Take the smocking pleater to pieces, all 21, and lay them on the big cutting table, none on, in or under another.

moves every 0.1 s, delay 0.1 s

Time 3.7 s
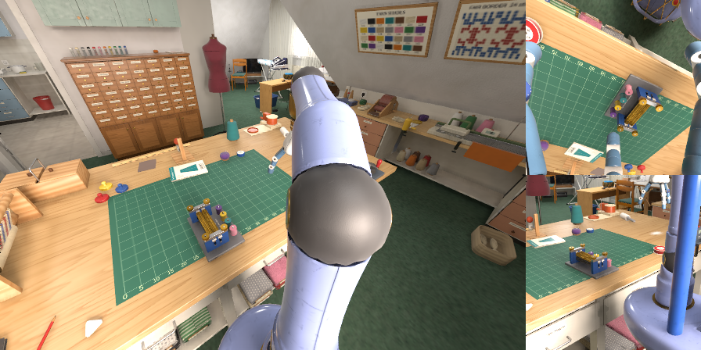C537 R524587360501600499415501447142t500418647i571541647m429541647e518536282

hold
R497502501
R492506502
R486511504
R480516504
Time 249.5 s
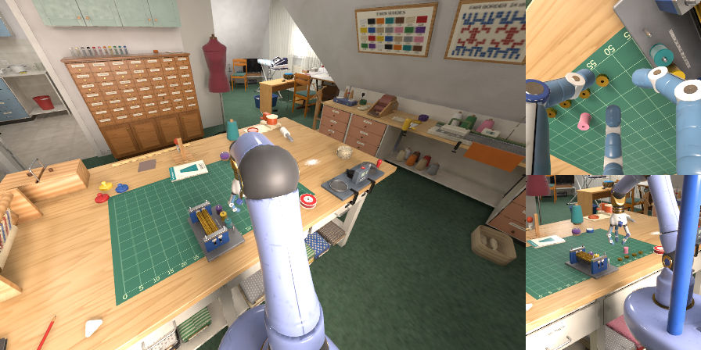C537 R478639380500600499419501559043t500470646i526515646m474515647e501545308

R467497472500513500500
R467499472500513501500
R466499472499513501500
R467500473499512500500
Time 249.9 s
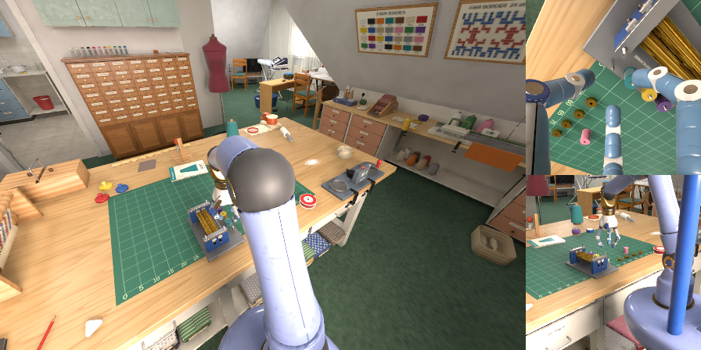C537 R464638368499600499433500574043t500470646i526515646m474515647e499543301

R473506478500510500500
R481513483500508501500
R490517491
R496518497499501500500
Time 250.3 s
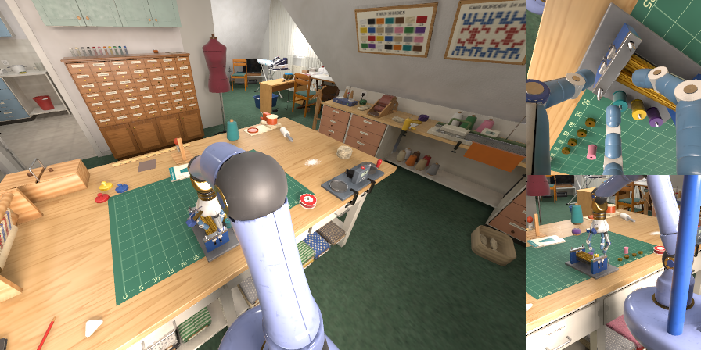C537 R455643361499600499441500581043t500470646i526515646m474515647e496543299

R499513500
R500508500
R501504500
hold
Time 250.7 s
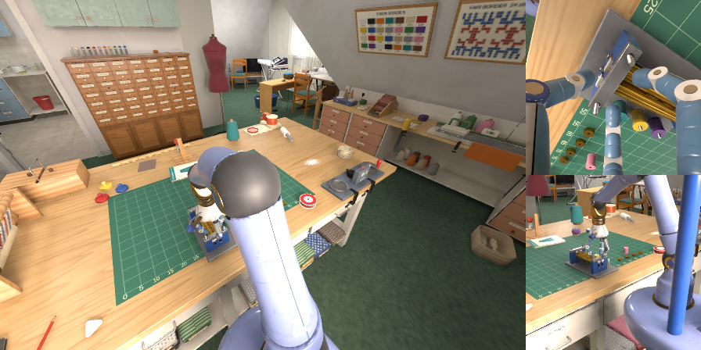C537 R455647361500600498442501581043t500470646i526515646m474515647e494544301

hold
hold
R499501501
R499503501
R499505501
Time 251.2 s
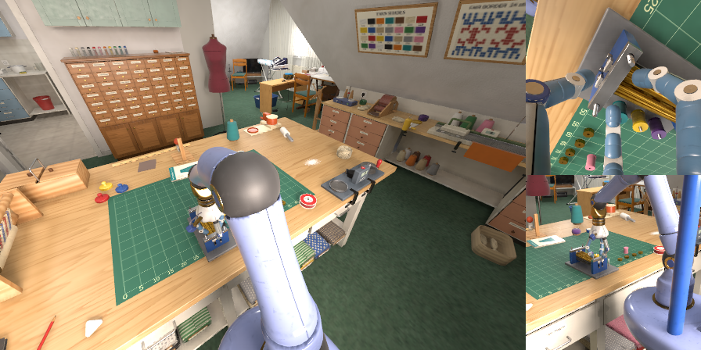C537 R455647361499600498442501581043t500470646i526515646m474515647e494544301

R500505500
R500504500
R500502500
R500501500
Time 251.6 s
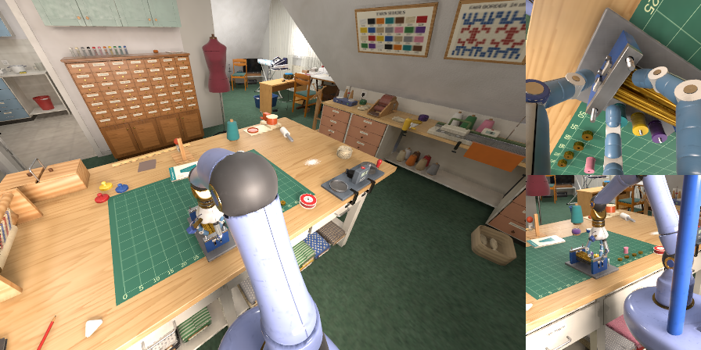C537 R455649361499600498441501581043t500470646i526515646m474515647e494545302

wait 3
Rt500505500i497498500m505497500
hold
Ri497498500
Rt500505500i497498500m505497499
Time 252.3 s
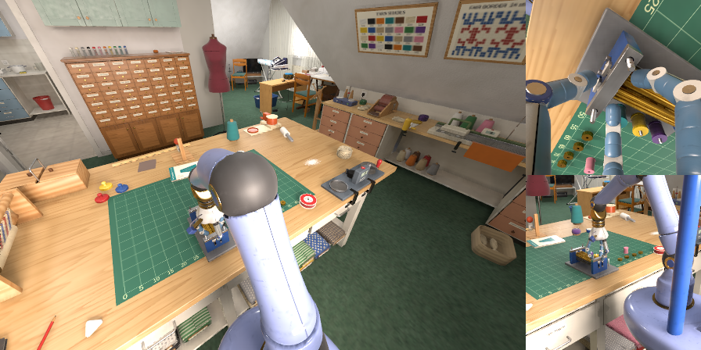C537 R455649361499600498441501581036t500475646i524514646m478513647e494545302

Rt500504500i497498500m505497499
Rt500504500i497498500m505497500
Rt500505500i496498500m504498500
Rm504498500
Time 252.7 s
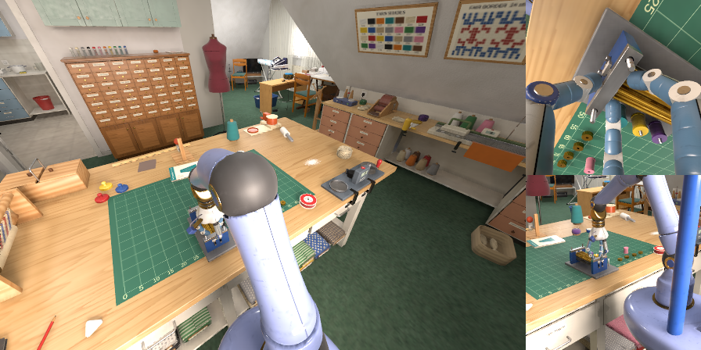C537 R455649361499600498441501581027t500479646i521512646m482510647e494545302

Rt500499500i496498500m500500499
Rt500499500i496498500m499500500
hold
Ri496497500
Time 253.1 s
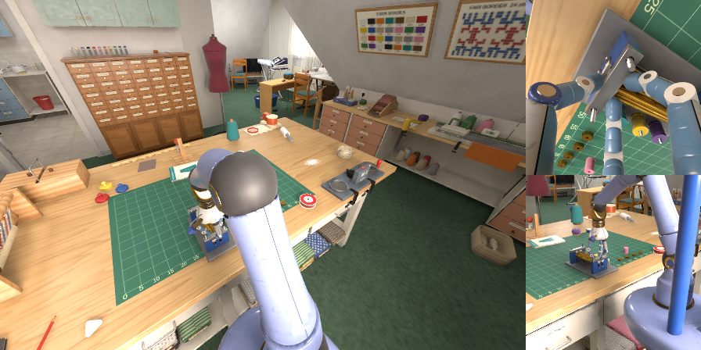C537 R455649361499600498441501581024t500479647i517510646m483510646e494545302

Ri496497500
Ri496497500
Ri495497500
Ri495496500
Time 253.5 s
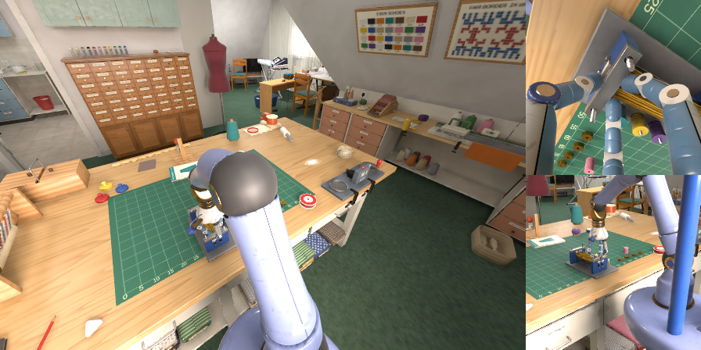C537 R454649361499600498442501581022t500479647i514509647m483510647e494545302

R500499500i495496499
R500498500i494495499
R501498500i494494499
R501497500i494494499
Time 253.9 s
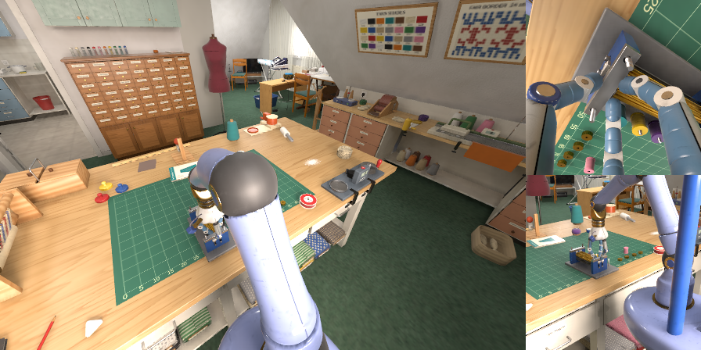C537 R454649361499600498442501581020t500479647i510508648m483510647e494545302

R501496500t500502499i496496497m501499499
R501496499t500507497i491492493m508496496
R501496499t500512495i486489489m513492493
R501496499t500513494i485488488m516491491
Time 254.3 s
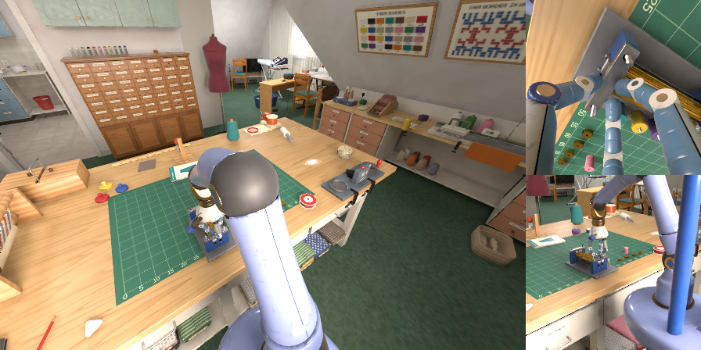C537 R455647361499600499442501581012t500483645i505507646m486508645e494544301

R501496499t500509496i487488490m511493494
R500496499m509497496
R499497500
R500498501t500497504i501501503m498505505
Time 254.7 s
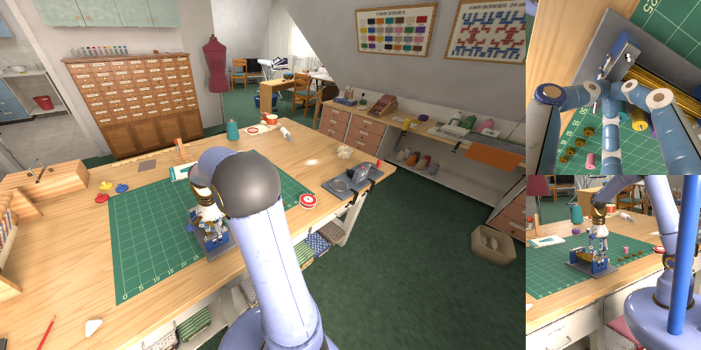C537 R455646361499600499441501581000t500489643i502501643m491502642e495544301

hold
Rt500499503m499504504
Rt500503501m503500501
Rt500505500m504498500
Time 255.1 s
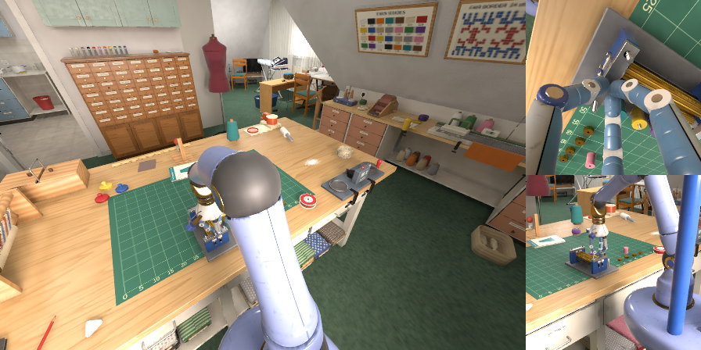C537 R455646361499600498441501581004t500487647i504502646m489506647e495544301

Rt500505500m505497500
R500498500t500496500i510506500m496502500
R500496500500498500500t500489499i514508499m491505499
R500492500500496500500t500484499i518510500m486508499
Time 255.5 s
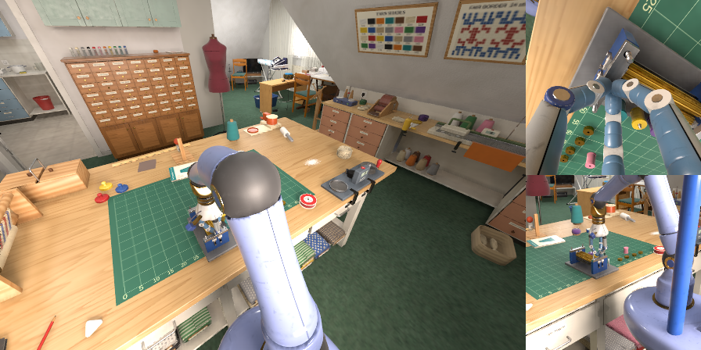C537 R455645361499600498441501581005t500488647i507504647m490506647e495544301

R500488500500494500500t500482500i518510501m483510500
R499488500500491500500t500481500i518510500m483510500
R499492499500489500500t500481500i518510500m483510500
R499495499500486500500t500481500i517510500m483510500
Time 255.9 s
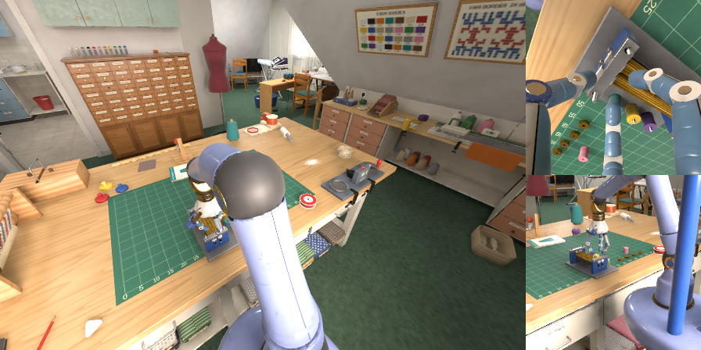C537 R454641361500600498433501574049t500466647i528516647m472516647e496543299

R499498498500484500500t500482500i517510500m483510500
R498500498500483500500t500482500i517510500m483510500
R498500498500483500500t500482500i517510500m483510500
R499500499500482500500t500482500i517510500m483510500
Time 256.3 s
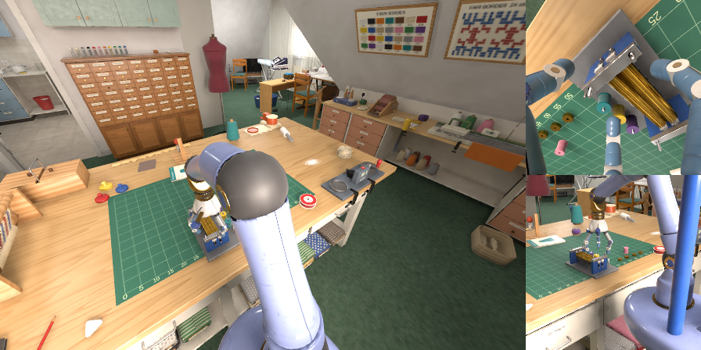C537 R454640360500600499419501559089t500446647i545526647m455526647e497543299

R499500498500482500500t500482500i517510500m483510500
R498500498500482500500t500485500i516509499m484509499
R498500498500482500500t500489499i510506499
R499500498500482500500t500494500
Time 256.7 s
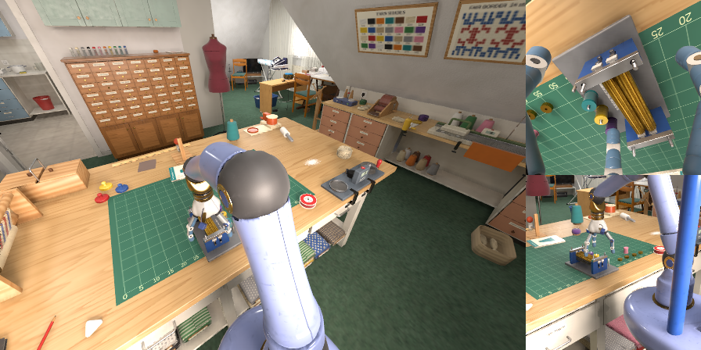C537 R453640359500600499405501532141t500422647i569540647m432540647e498543299

R499500498500482500500
R498499499500482500500t500499500
R498499499500482500500
R499500498500482500500
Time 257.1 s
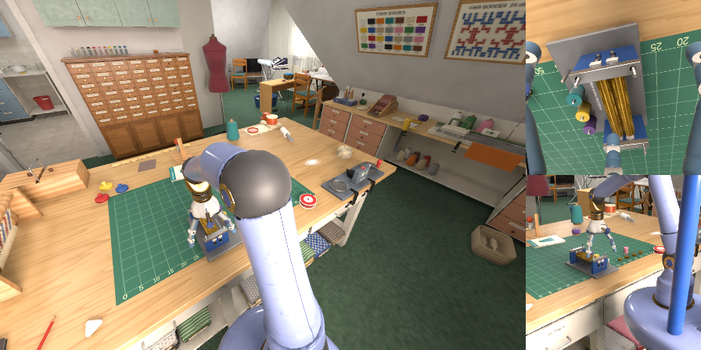C537 R452640358501600499400501505142t500418647i571541646m429541646e498542300

R499500497500482500500
R498500498500482500500
R498500498500482500500
R499499498500482500500
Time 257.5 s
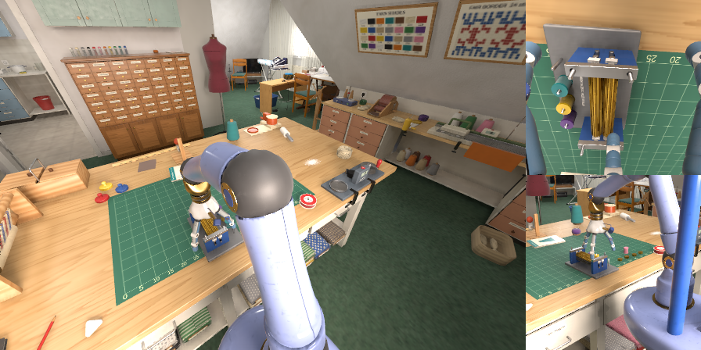C537 R452640357501600499402501478142t500418647i571541646m429541646e499542300

R499499498500482500500
R499502499500484500500
R499508499500485500500
R499512499500487500500
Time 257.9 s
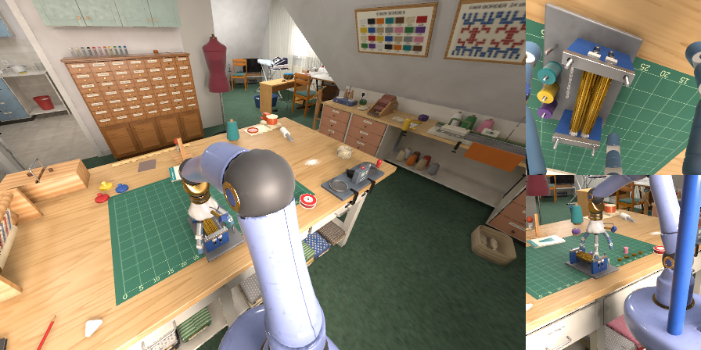C537 R452641356501600499411501454142t500418647i571541646m429541646e499543300

R500514499500489500500
R500514500500493500500
R500514500
R500511500
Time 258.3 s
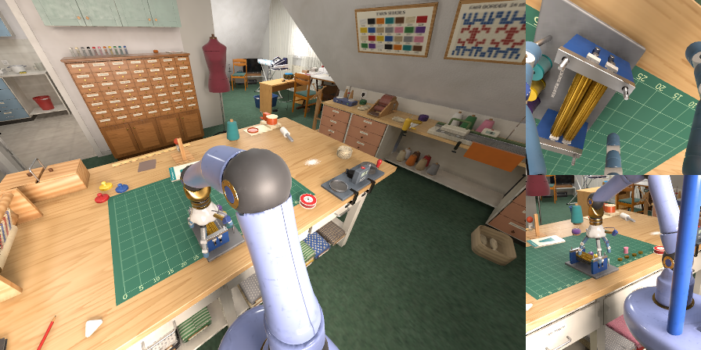C537 R452646355501600499418501442142t500418647i571541646m429541646e498543302

R501507499
hold
R500501500
hold
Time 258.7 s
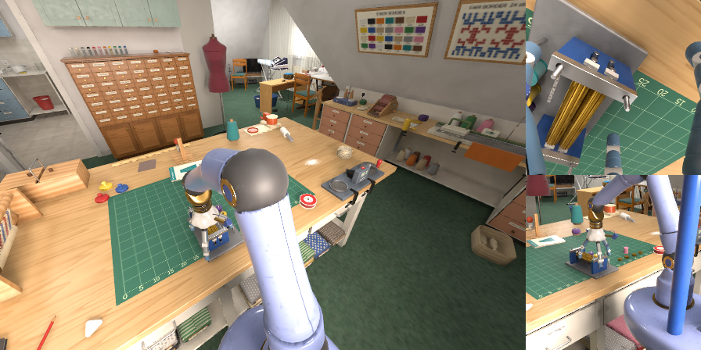C537 R452649355501600499419501442142t500418647i571541646m429541646e497544304

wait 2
Rt500505500i495497500m505497500
hold
Rt500505500m505497500
Rt500504500i496497500m505497500
Ri496497500m505497500
Rt500503500i495497500m505497500
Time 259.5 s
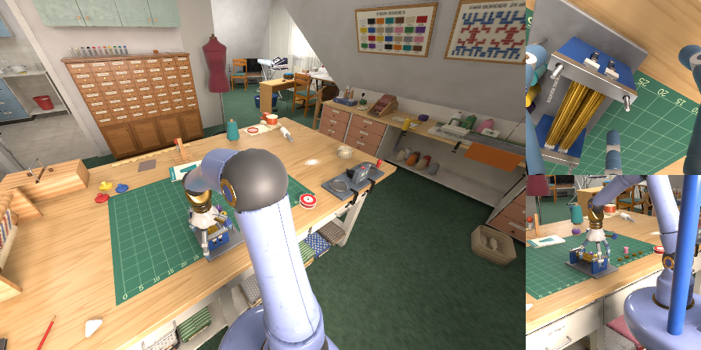C537 R452650355501600499419501442132t500425647i564537647m436537647e497544304

Rt500503500i496498500m504498500
Rt500503500i496498500m505497500
Rt500503500i496498500m505497500
Ri496498500m505497500
Rt500499500i496498500m505497500
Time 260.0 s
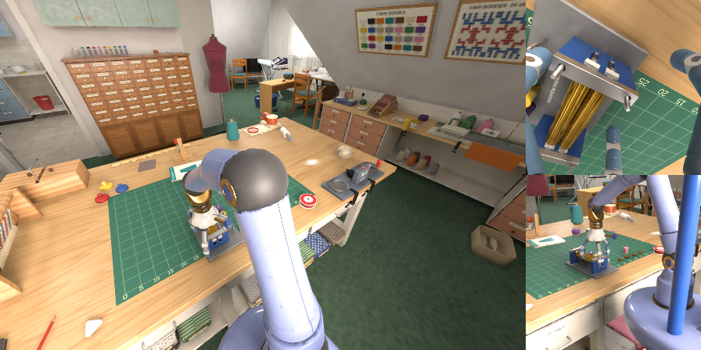C537 R452650355501600499419501442119t500428647i557533647m444532646e497544304

Ri496498500m505497500
Ri496497500m505497500
Ri496497500m505497500
Ri495497500m505497500
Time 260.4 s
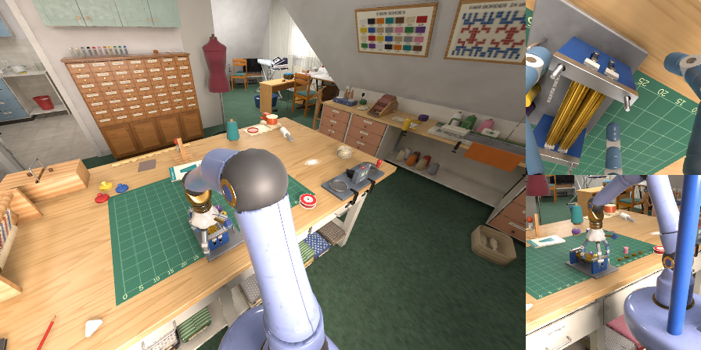C537 R452650355501600499419501442112t500427647i553530647m450529646e497544304

Ri495498500m505497500
Ri495498500m505497500
Ri495498500m505497500
Ri496497500m505497500
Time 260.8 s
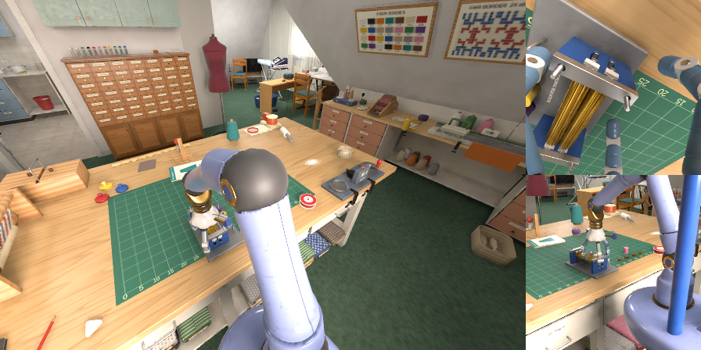C537 R452650355501600499419501442104t500427647i548528646m455526646e497544304

Ri496497500m505497500
Ri496497500m504498500
Ri495497500m504498500
Rm504498500
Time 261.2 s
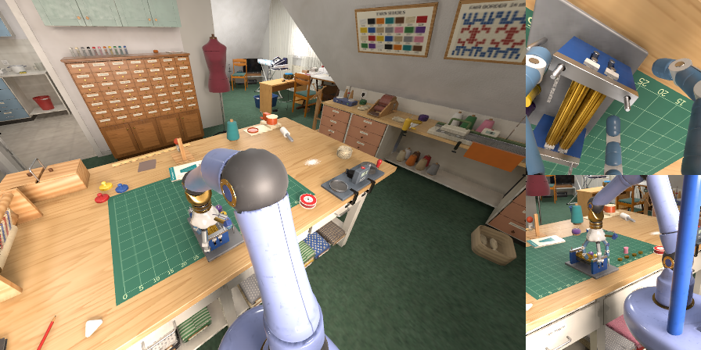C537 R452650355501600499419501442096t500427647i543525646m460523646e497544304

Ri496498500m504498500
Ri496498500m504498500
Ri496498500m504498500
Ri496498500m504497500
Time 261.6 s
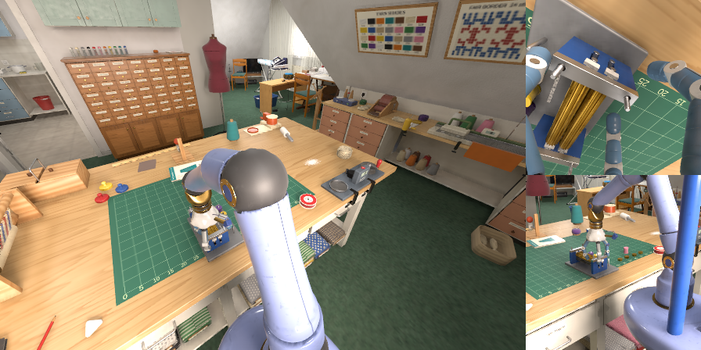C537 R452650355501600499419501442091t500427647i539523646m464521646e497544304

Ri496498500m504497500
Ri496498500m504497500
Ri496497500m504498500
Ri496497500m504498500
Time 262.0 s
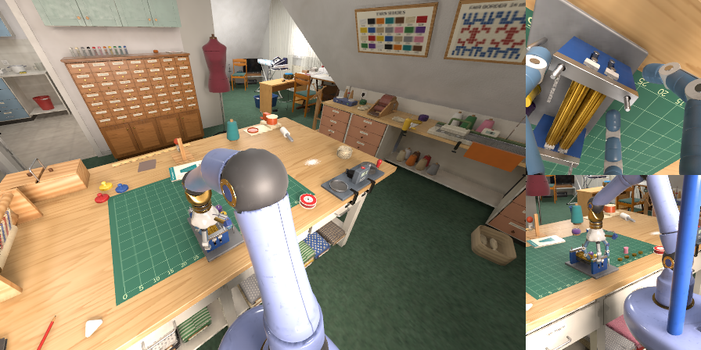C537 R452650355501600499419501442083t500427647i534520647m469518646e497544304

Ri496497500m504498500
Ri496498500m504498500
Ri496498500m504498500
Ri496498500m504498500
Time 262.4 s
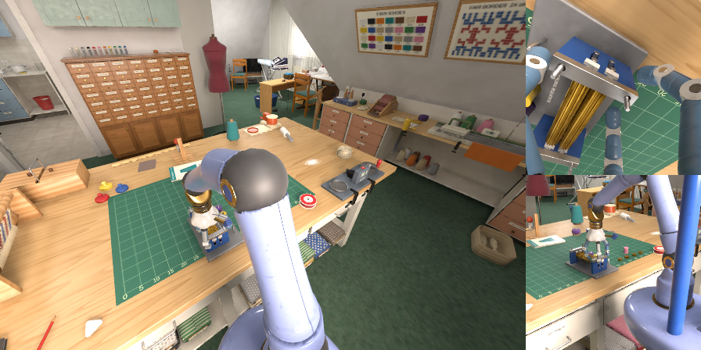C537 R452650355501600499419501442076t500427647i530517647m473516646e497544304

Ri496498500m504498500
Ri496498500m504498500
Ri496498500m504498500
Ri496498500m504498500
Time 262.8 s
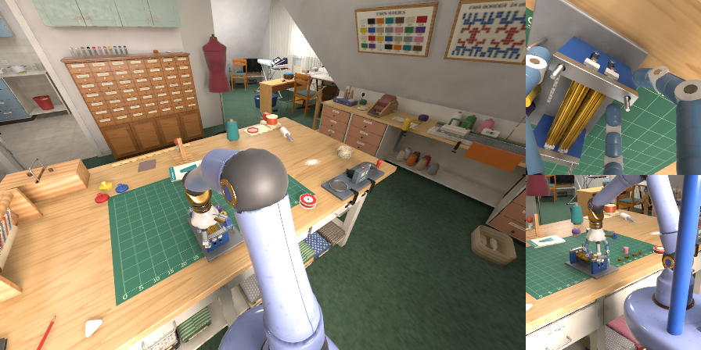C537 R452650355501600499419501442070t500427647i526515647m477514646e497544304

Ri496498500m504497500
Ri496498500m504497500
Ri496498500m504497500
Ri496497500m504498500
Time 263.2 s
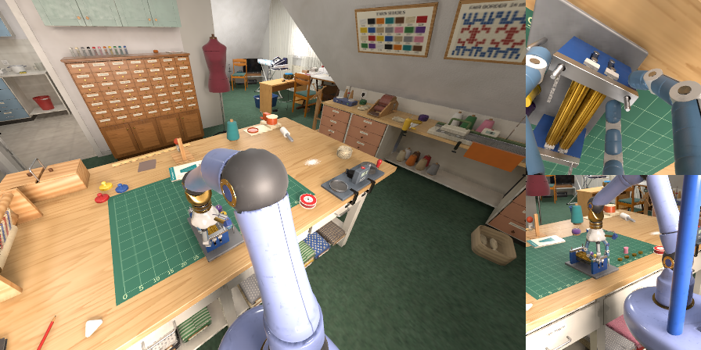C537 R452650355501600499419501442064t500427647i522513647m481511647e497544304

Ri496497500m504498500
Ri496497500m504498500
Ri496498500m504498500
Ri496498500m505497500
